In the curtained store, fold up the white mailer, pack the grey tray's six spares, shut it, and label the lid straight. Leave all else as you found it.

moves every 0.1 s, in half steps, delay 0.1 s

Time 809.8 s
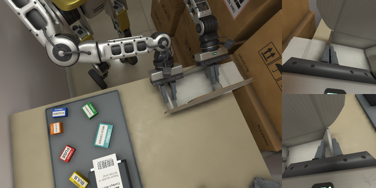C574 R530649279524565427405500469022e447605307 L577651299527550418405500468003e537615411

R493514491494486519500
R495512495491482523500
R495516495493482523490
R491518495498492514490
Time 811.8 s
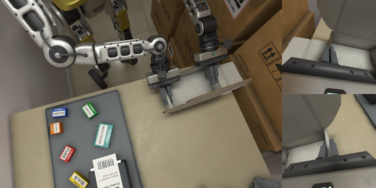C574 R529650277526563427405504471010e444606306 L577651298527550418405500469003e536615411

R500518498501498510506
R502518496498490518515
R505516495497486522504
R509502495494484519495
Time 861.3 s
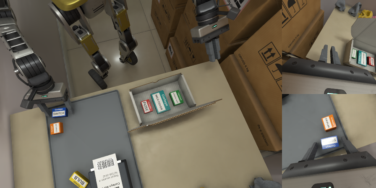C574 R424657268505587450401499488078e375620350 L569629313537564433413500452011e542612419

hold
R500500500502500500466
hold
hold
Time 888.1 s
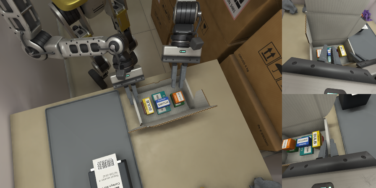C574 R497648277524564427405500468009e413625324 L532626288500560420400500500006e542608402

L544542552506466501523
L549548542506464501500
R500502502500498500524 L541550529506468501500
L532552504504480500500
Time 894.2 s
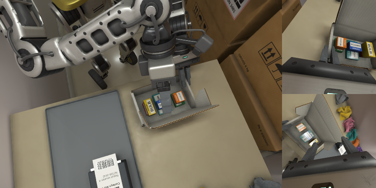C574 R518598268519583448502447416079e444585290 L547648295526564428406500467009e533616407

R518514438496470520488
R512540453497478512500
R507558479499490506466
R500552500
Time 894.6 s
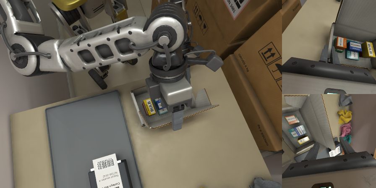C574 R521601257517585450526447419067e445581289 L547648295526564428406500467009e533616407

R496536516500500500461
R494530519502500500500
R494524513
R495518509
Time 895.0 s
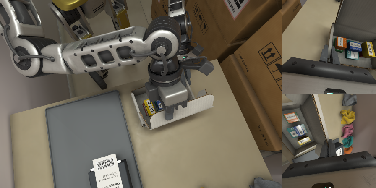C574 R521608259517584449528446420002e443584289 L547648295526564428406500467009e533616407

R497518506
hold
hold
R500520502489502495500
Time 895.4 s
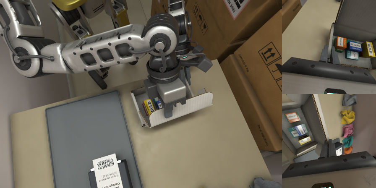C574 R520608260517584448528445421002e443585289 L547648295526564428406500467009e533616407

R500520502473502491500
R500520502467502488500
R500518500467502488500
R500516500467502488500e480516502
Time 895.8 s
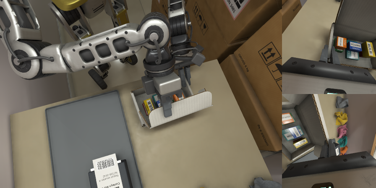C574 R520608260522572434524431432002e439588289 L547648295526564428406500467009e533616407

R500516500467502488500
R500516496465502488500
R501516494465502488500
R503516492465502488500
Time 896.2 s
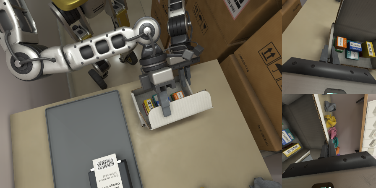C574 R520610260528550418516413453002e435592290 L547648295526564428406500467009e533616407

R503514492465502490500
R503514492465502490500
R503514490465502488500
R503514488465502488500
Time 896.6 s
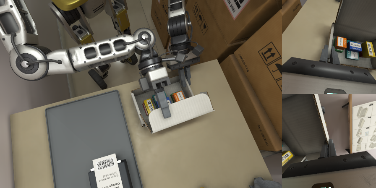C574 R521612259531523408508403478002e434596292 L547648295526564428406500467009e533616407

R504514486463502487500
R504514486463502487500
R506514487463502489500
R504514484465502490500
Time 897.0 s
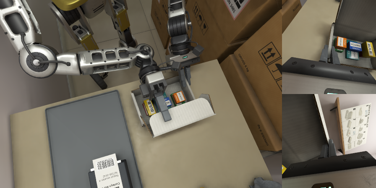C574 R522615256532494406498400505002e436599295 L547648295526564428406500467009e533616407

R504512484469502490500
R501504492492502497500
R498494502517502506500e488488482
R495490507531502512500
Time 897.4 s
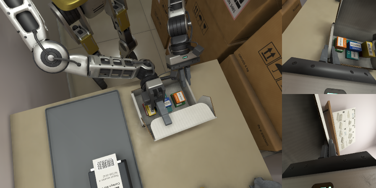C574 R523617254532475409492403524002e440602299 L547648295526564428406500467009e533616407

R495490507533502512500
R495490507531502510500
R495490509531502510500
R493490511531502510500
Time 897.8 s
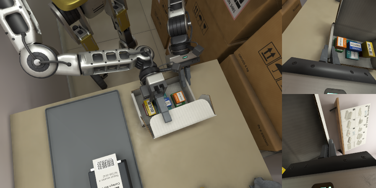C574 R522615256533499405500400501002e435599294 L547648295526564428406500467009e533616407

R493492511533502510500
R493494511533502512500
R492494513533502512500
R492494515531502510500
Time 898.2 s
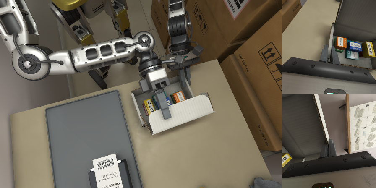C574 R521612259531524408508403478002e434596292 L547648295526564427406500467009e533616407

R492494515531502510531
R495498509521500507500
hold
R502498502
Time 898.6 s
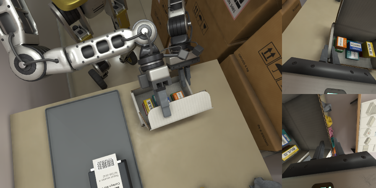C574 R520611261528544415514410459033e434594291 L547648295526564428406500467009e533616407

R501496508
R491482537e502496498
R480466562e504494499
R481444560
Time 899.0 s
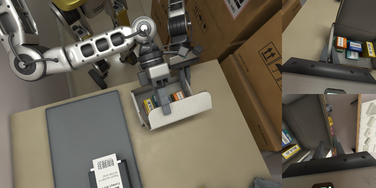C574 R519610264529544415514410458033e434594291 L547648295525564428406500467009e534616407

R487434539502500502506 L500500500500500500524
R504450502511502505500
R518474472521502507508 L500496504
R528488455529500510500 L493468527
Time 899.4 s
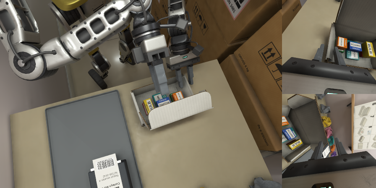C574 R517598272528547416515412455039e438591290 L547648295525564427406500467033e533616407

R530494451531500510508 L494440552500498500490
R530496451531500510500 L521438559500492500500
R530498451531500510505 L556452553500484500482
R528504453529500510500 L583464548500480500500e534482534
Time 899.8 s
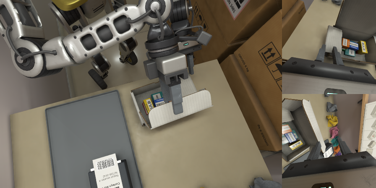C574 R523596262523566429521425437055e443585290 L548638304527564428407500465023e537616414

R523510462523500507500 L589470545500478500500
R515524480514498504500 L559480527500486500500
R505536493 L521492511
R500530498
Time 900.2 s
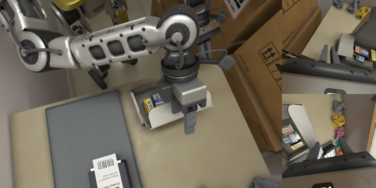C574 R528599254519579442525439425060e450580291 L563632313537564432412500452011e542613420

hold
hold
hold
R492472517500504498469
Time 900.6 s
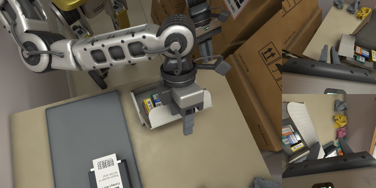C574 R528602254519579442526439425060e449582291 L564632313537564433412500452011e542613421

R482450532501506494470
R473460539502514486500 L500500500
R467488540505524478500
R463504540505530474500
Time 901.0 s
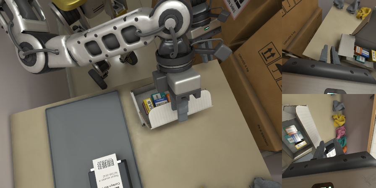C574 R525595260521578441518438424030e447582290 L564632313537564433412500452011e542613420

R463508540505530474500
R463510542505530474500
R463510540505530476506
R465516536503530476500
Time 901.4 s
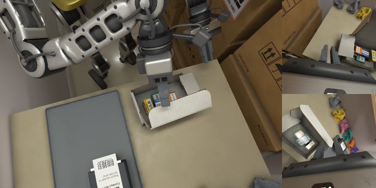C574 R517596269523576439489440421030e442590292 L564632313537564433412500452011e542613420

R468522530503528474500e474536513
R471530525505528472497
R474536519505528472496
R478542515505526474500
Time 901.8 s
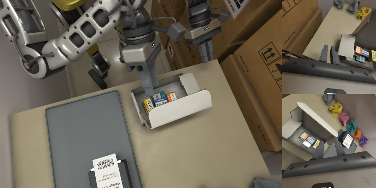C574 R509601275524574437461447424033e437599295 L564632313537564433412500452011e542612420

R482546512505526474500
R483548510505526472500
R481548510503526472500
R481550510503526472500
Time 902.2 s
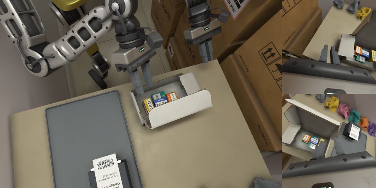C574 R505610278526571435437461433032e430608301 L564632313537564433412500452011e542613420

R481552510505526472503
R481550508505528472500
R481548508503528472495
R481546510503526472500
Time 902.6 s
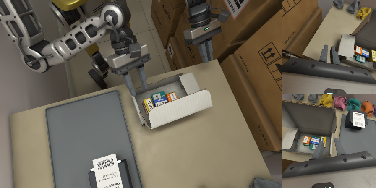C574 R501621280527568432419478446035e422616308 L564632313537564433412500452011e542613420

R481546508505524474500e466522532
R486548498505520478500e471514525
R494552487502516484500e478510517
R504552470501510492500
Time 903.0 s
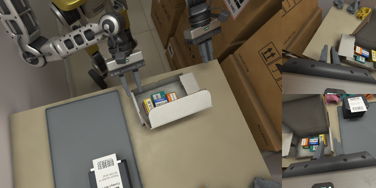C574 R497631281527565429408496462030e415621315 L564632313537564433412500452011e542612420

R514550455
R518548448
R520550448
R520548450
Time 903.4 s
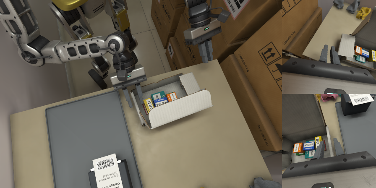C574 R499642273526565428406499466030e415621316 L564632313537564433412500452011e542612420

R517544456
R509528473500498498500
hold
hold
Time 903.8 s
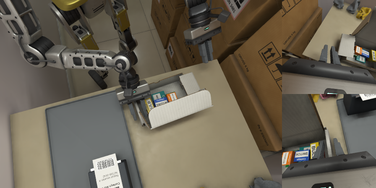C574 R503651264526564428406500466030e417620314 L564632313537564433412500452011e542612420

hold
R502500500500500500480 L478492481513504508540
L454484464527510513509
L443478457533514514500
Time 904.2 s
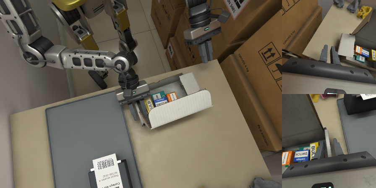C574 R503651264527564428406500465013e417620314 L562632312535567435412500453019e543612418

L443482459535516514480
R500498498 L443488457534514516500
L441500453535510514500
L440518444537504515500
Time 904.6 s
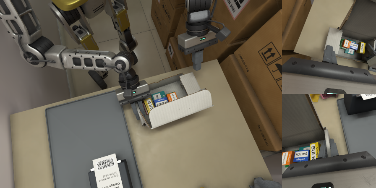C574 R503651264527564428406500465010e417620314 L550628302520585450407500463000e543605398

L445530439535502512500
R500500500500500500497 L460542447525500509500
R500500500500500500509 L481550459513500506500
L499556472506500503500
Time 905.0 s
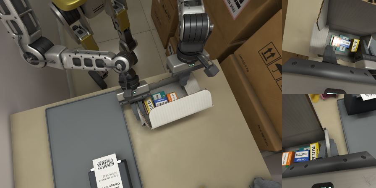C574 R503651263527564428406500465009e417620314 L539634290511595472406500465000e533595376

L511554479
L519544490
L525530497
L518532500
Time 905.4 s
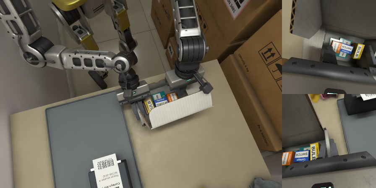C574 R503651263527564428406500465009e417620314 L540645285509596475406500465000e528593371

L508540499
L502546500
L504552502
L496536498
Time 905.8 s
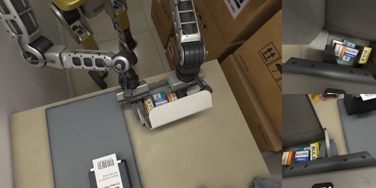C574 R503651264527564428406500465010e417620314 L542652285510596474406500465000e526593371

L487508494
L483498494
L483500494
L483500494
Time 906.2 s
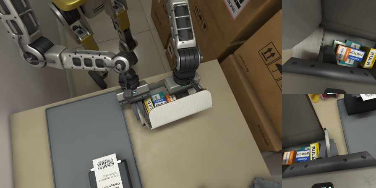C574 R503651263527564428406500465010e417620314 L540656285510596474406500465000e524594370

L485500494
L491500495
L496496500
L503476504498500500500
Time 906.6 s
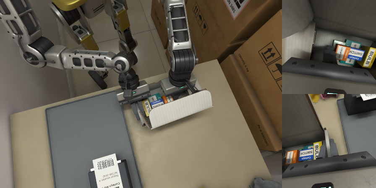C574 R503651263527564428406500465010e417620314 L537656283510596474406500465000e522594368

L507456511494500497500
L504438515492500497500
L500428520490500497500e540514537
L500426520488498497500
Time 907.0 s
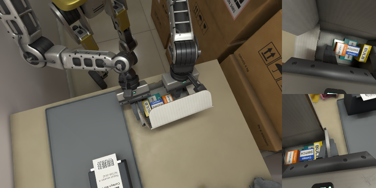C574 R503651263527564428406500465010e417620314 L537648285511595471406500465000e527597373

L504436521486494498514
L511454524482488502511
L519468528477480503519
L524478531477476505500
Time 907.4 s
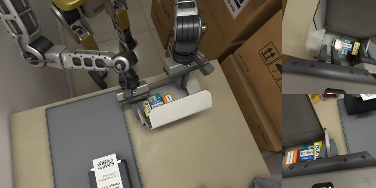C574 R503651263527564428406500465010e417620314 L538634290514591461408497461011e534600382

L524480531475476507515
L525482529475476505500
L525486527475476505513
L524494519477476509500
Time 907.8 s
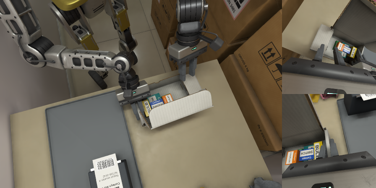C574 R503651263527564428406500465010e417620314 L543629297519583448417485447031e537607394

L523502511478476513514
L520506504478478513500
L520508502478478513514
L520512500478478515500
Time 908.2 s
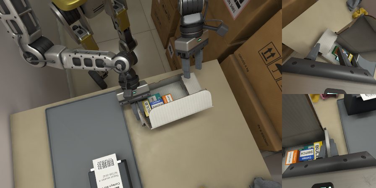C574 R503651263527564428406500465010e417620314 L548629300522575438429469437058e535613402

L520512498478476515513
L520514498480476516500
L518514498480478516500
L512508497
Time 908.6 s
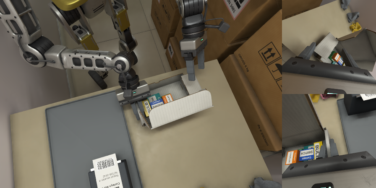C574 R503651263527564428406500465010e417620314 L553631300525567431445451432085e531617406

L504502499496496503500
hold
hold
L500518496500500498460
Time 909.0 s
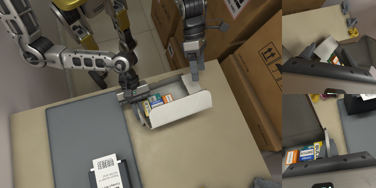C574 R503651263527564428406500465010e417620314 L554632299527564428451445432085e529619407

L501534492500500498488
L499542490e498504500
L497540488500500500528
L490530483
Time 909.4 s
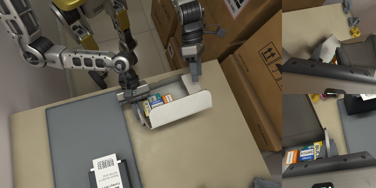C574 R503651263527564428406500465010e417620314 L554638298527564428451445432045e528619407

L477518475500500500535
L464514467
L454510462501502504495
L456512460502508500500
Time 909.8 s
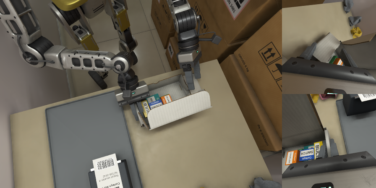C574 R502651263526564428406499466011e417620314 L553641294530564429450447432081e526619403

L464518463502516496495
L471526470505522491500
L477530477508526487495
L482532482508528483500
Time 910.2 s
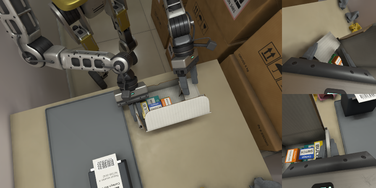C574 R501651262524564427405499468011e417620314 L548640289531564429440456434072e525617398

L486532484508528483496
R519502510502494498500 L488532486510528483500
L489532489510528481496
L495536495513528479500
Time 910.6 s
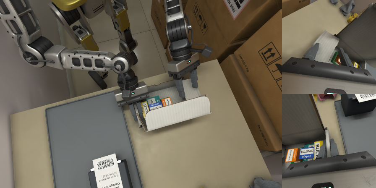C574 R501651262524564427405499468011e417620314 L547641285530563428421474444064e529615396

L496536498514526482497
L496534498514526482500
L498536498514524482484
L507536495509516491500
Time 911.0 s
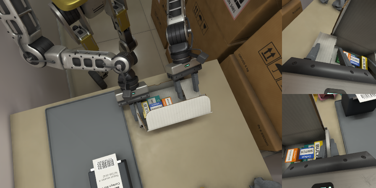C574 R501651262524564427405499467011e417620314 L547643284529562427409495459058e533612396

L511542489508506501480
L515544492
L518554498507500507496
L516558502510508499500
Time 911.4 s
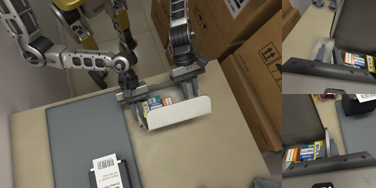C574 R502651263524564427405499467012e417620314 L549642281529561426406503465026e534610394

L505560505517516490500
L505564505520518484500
L505568505520516484500
L507568507517510492500
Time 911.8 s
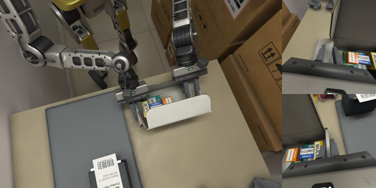C574 R502651263524564427405499467012e418620314 L551643281528559424404514475024e536608394

L507566507516502502476
L507566507513496510500
L507566507512494516500e495498491
L503564506509490521500e491500491
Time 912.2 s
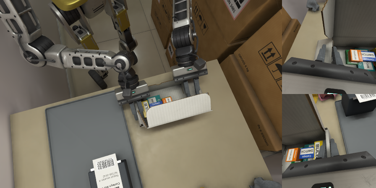C574 R502650263524564427405499468012e418620314 L552643281529559424404521479021e537608394

L492560503507486525500e483506490
L480550500503486529500
L480550500502486531500
L478548497502486531500
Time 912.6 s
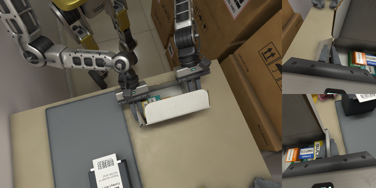C574 R502651263524564427405499468012e418620314 L555645282531560426405512470013e537608394

L478548497503488529500
L476550497505492523500
hold
hold
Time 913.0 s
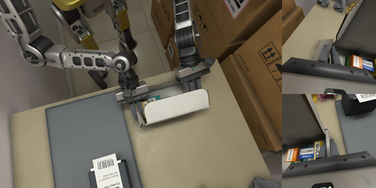C574 R502651263524564427405499468012e417620314 L555645282531560426408501461013e535609394

L484530500509506509506
L490512503511508507514
L493498507509506505500
R502500502 L503464510
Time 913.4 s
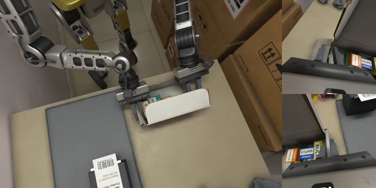C574 R503651263525564428406499467010e418620314 L554648282528563428407501464027e535609394

L496464520502502502500
L491464523
L490464529
L490466533500500500506
